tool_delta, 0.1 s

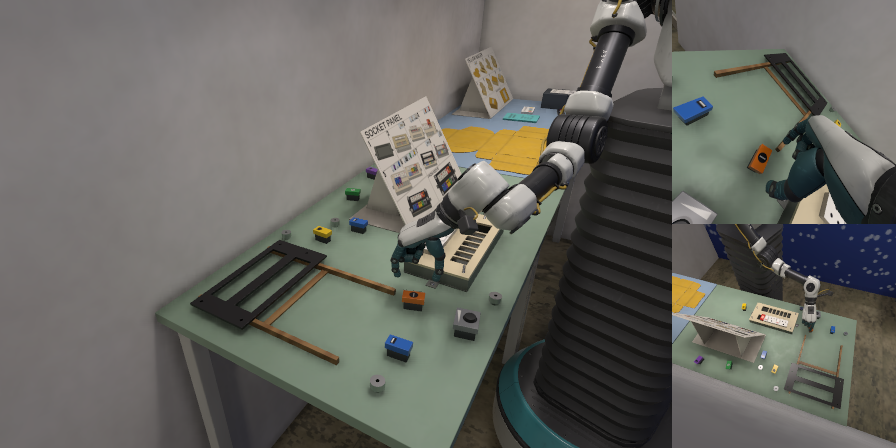R 141 524 727, 1 100 1, -97 1 26, 41, tips 15 8 125, 15 85 126, 7 44 74, -10 40 66, -22 39 60. Base. Camera 599, -2 48 87, 100 4 0

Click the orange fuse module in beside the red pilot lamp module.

R513504508499500500499t500500500i500500500m500500500r500500499l500500500 B500500500
